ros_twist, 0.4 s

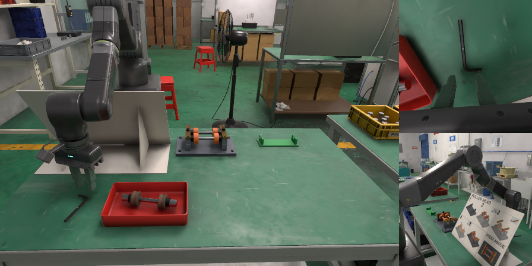R 739 -82 49, 0 0 -100, -41 -91 0, 31. Base. Camera 1335 141 504, -88 13 -46, 14 99 2

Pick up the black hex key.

twist: {linear: {x: 0.009, y: -0.002, z: -0.012}, angular: {x: 0.00, y: 0.00, z: 0.01}}
gripper: {position: 0.031}
cmd_vel: {linear: {x: 0.000, y: 0.000}, angular: {z: 0.000}}
